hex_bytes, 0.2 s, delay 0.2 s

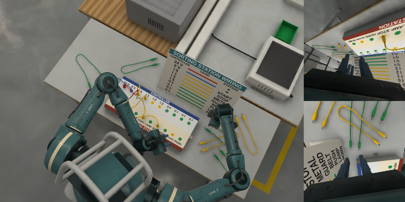R 327 1385 305, 0 100 0, -42 0 -91, 30. L 85 1339 197, 58 79 22, -35 0 94, 31. Base. Camera 1511, 1 96 28, 100 -1 0

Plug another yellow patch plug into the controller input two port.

84386D8017F982E95AB8A8008128008008008008C6800800800
